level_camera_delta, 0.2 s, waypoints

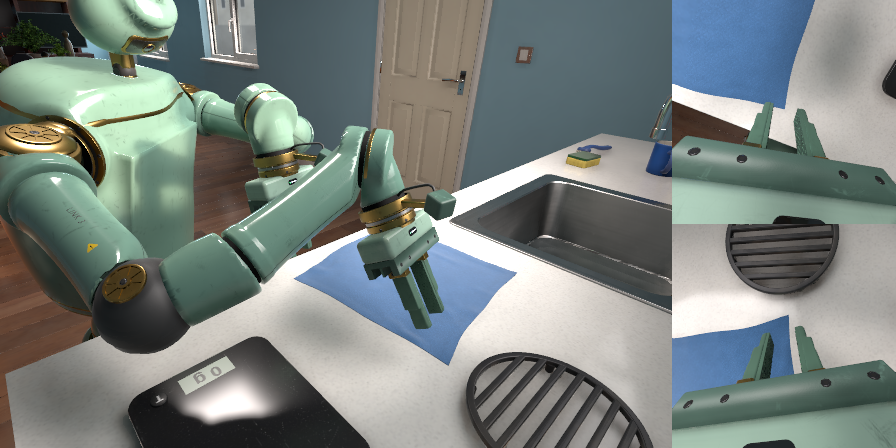R 125 319 395, 41 86 -32, -60 -2 -80, 29. L -57 314 549, 21 96 -16, -60 0 -80, 28. Camera 380, 1 45 89, 100 -2 0

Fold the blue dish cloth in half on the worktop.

R507505498498505495500 L502502495497506497500
